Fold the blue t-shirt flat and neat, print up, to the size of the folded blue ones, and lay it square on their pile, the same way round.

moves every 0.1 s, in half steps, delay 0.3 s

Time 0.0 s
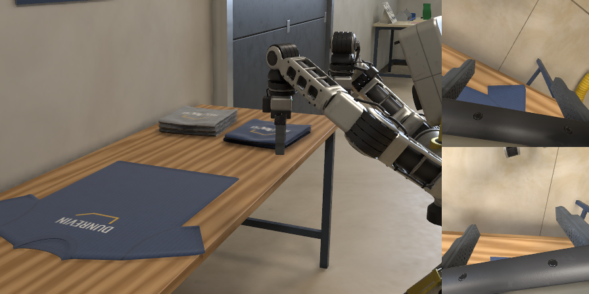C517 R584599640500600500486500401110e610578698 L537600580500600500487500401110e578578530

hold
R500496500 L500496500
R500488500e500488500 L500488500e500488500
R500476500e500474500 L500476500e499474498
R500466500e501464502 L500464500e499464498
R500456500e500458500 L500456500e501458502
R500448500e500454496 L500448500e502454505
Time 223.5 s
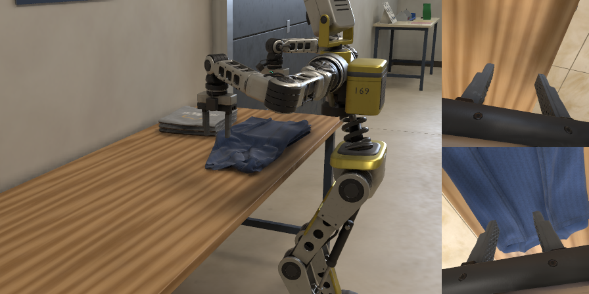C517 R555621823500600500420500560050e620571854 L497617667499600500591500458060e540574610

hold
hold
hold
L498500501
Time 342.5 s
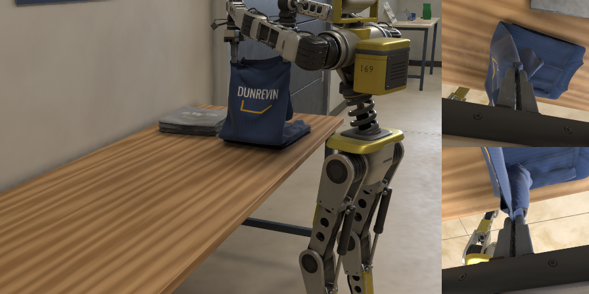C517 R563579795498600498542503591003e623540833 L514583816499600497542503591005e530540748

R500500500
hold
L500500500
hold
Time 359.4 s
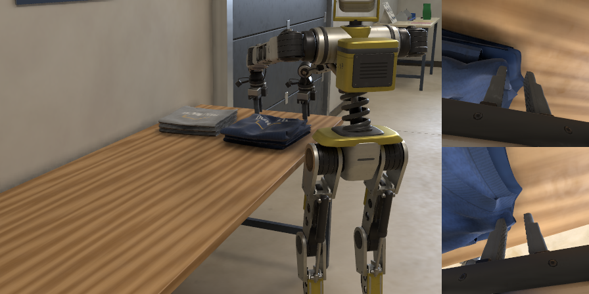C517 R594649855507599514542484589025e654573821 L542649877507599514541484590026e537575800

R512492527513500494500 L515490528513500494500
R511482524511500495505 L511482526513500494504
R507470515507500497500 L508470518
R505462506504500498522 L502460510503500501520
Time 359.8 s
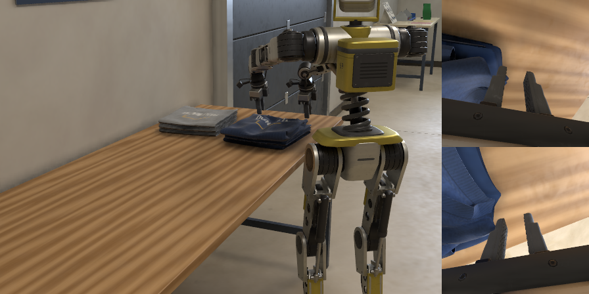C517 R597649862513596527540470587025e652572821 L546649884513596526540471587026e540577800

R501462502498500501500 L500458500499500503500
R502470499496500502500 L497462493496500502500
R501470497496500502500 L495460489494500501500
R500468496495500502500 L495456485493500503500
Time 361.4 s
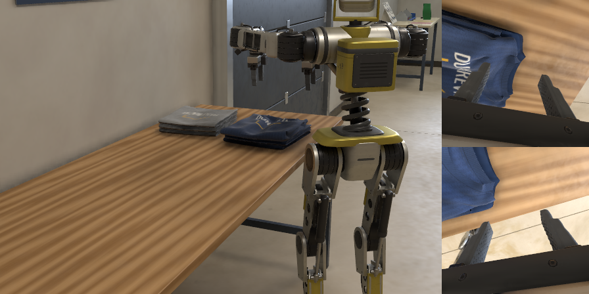C517 R598615860507599516541483589070e661555824 L541612869505599510541489590070e520555794

R500472489495500502500 L486482458491500504500e478488481
R500478491495500502500 L490486467492500501500e483494486
R500486496 L494492481
L497498493498500501500
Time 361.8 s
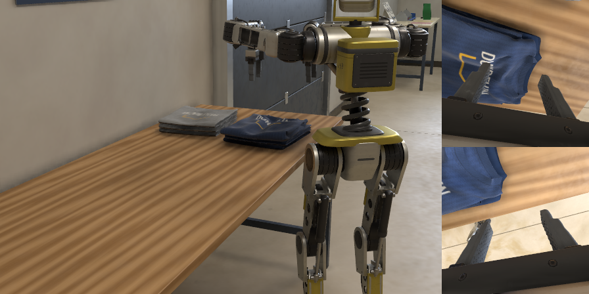C517 R598608858505599510542489590070e662552824 L537607860501600503542496591070e514550789

L500502500
hold
R500498500500500500540 L500498500500500500540
R506496499 L494496492
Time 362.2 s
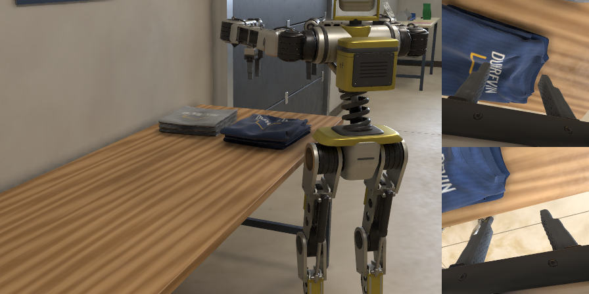C517 R598605856504600508542491590070e663550824 L536605855500600500542500591070e511549787

R513492501 L486492482
R521490502 L478490475
R525488502 L473488468
R531486501 L468486464
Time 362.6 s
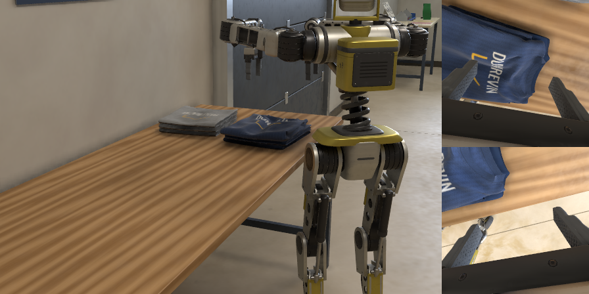C517 R599605856504600508542491590103e663550824 L535604854500600500542500591104e511549787

R534484502 L467484460
R537482503 L463482457
R538482501 L462482455
R536482501 L463482457
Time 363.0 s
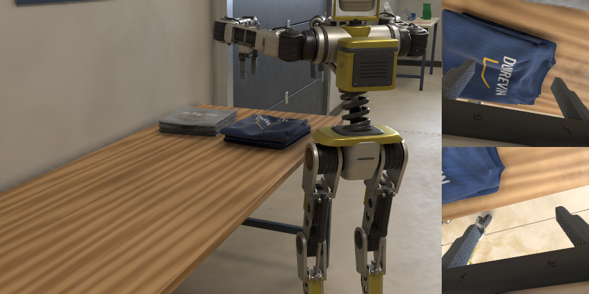C517 R605602857503600508542491590110e668549824 L529601847500600500542500591110e505548780

R534484502 L464484459
R531486501 L468486462500502500500
R529488500 L471488465
R522488501 L476490471
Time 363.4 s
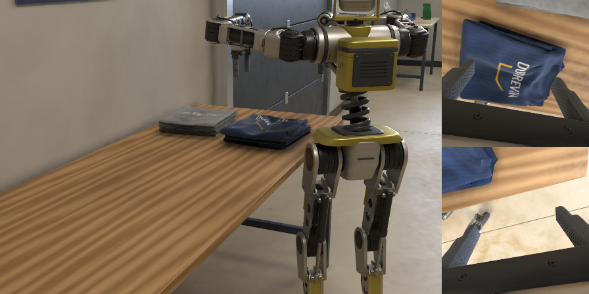C517 R612598857503600508542491590110e676547823 L522598839500600500542500591110e497547771

R516492502 L482492480
R510496502 L491494489
L497498497
hold
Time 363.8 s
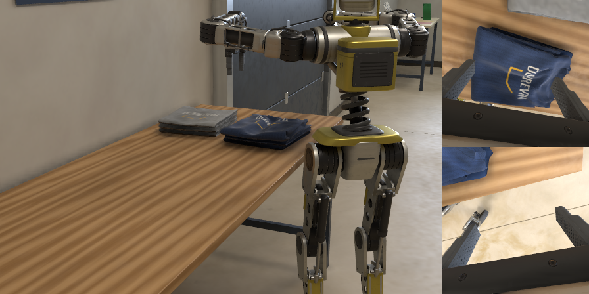C517 R618595857503600508542491590110e681546822 L515595831500600500542500591110e493547763

R500500500
hold
hold
hold
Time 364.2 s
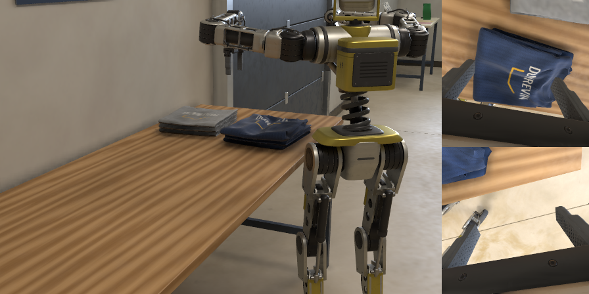C517 R619595858504600508542491590110e682546822 L514595830500600500542500591110e492547761

hold
hold
hold
hold
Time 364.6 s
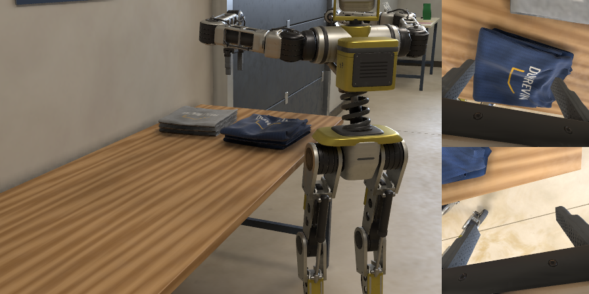C517 R619595858504600508542491590110e682546822 L514595830500600500542500591110e492547761

hold
hold
hold
hold
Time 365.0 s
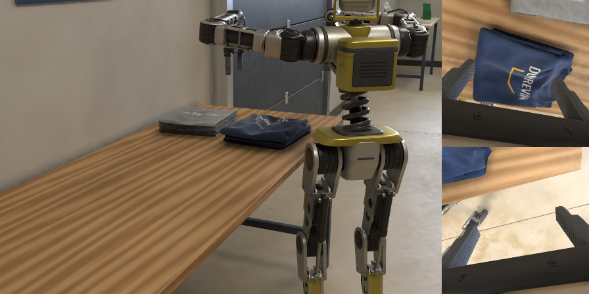C517 R619595858504600508542491590110e682546822 L514595830500600500542500591110e492547761

done
